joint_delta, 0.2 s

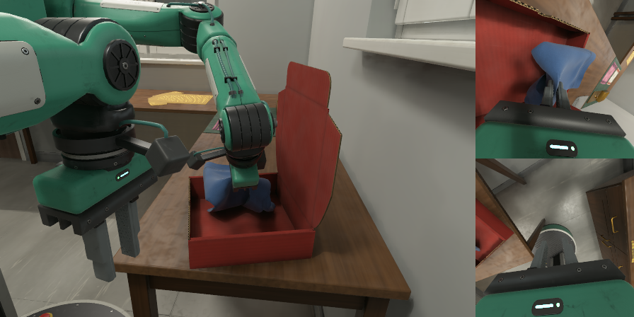R joints 67 72 -75 138 -101 90 -89, 382 -299 170, 0 0 -100, -43 -90 0, 30. L joints 88 -2 -114 79 86 -104 -94, 549 13 103, 2 62 -78, -8 78 62, 7. Torso joints 654. Base. Camera 487 -577 404, 9 92 -39, 100 -9 2

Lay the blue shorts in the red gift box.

R501500501500501501500500 L499481499481506512500498 B500500500
